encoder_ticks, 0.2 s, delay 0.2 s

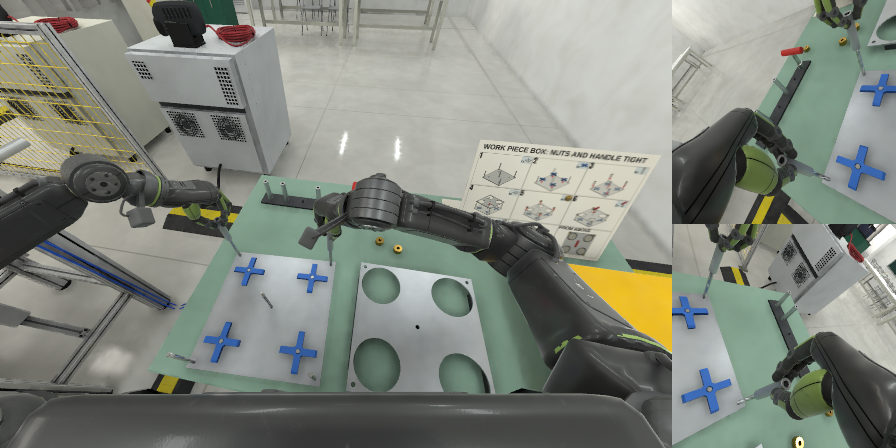R joints 60 23 -66 125 39 -91 51, 405 17 167, 5 1 -100, 83 55 5, 6, tips 15 35 124, 23 55 125, 6 58 125, -10 43 56, -22 42 51. L joints 51 76 -51 114 91 -56 -14, 438 285 168, 3 -2 -100, -69 72 -4, 6, tips 15 -35 124, 24 -53 125, 6 -58 125, -10 -42 56, -22 -42 51. Torso joints 428. Base. Head 0 52. Camera 98 2 590, 62 0 -79, 0 -100 0
2736,2313,1296,3465,2492,1016,2623,6,15,35,124,23,55,125,6,58,125,-10,43,56,-22,42,51,2632,2918,1467,3350,3087,1408,1887,6,15,-35,124,24,-53,125,6,-58,125,-10,-42,56,-22,-42,51,428,0,0,2048,2047,2636

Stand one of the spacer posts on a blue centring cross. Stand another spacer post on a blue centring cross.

2666,2335,1235,3439,2401,1100,2620,0,15,48,120,23,53,124,6,48,121,-10,42,56,-22,42,51,2556,2903,1430,3325,3039,1500,1858,0,14,-42,121,23,-51,124,5,-53,122,-10,-42,56,-21,-41,52,428,0,0,2048,2047,2636
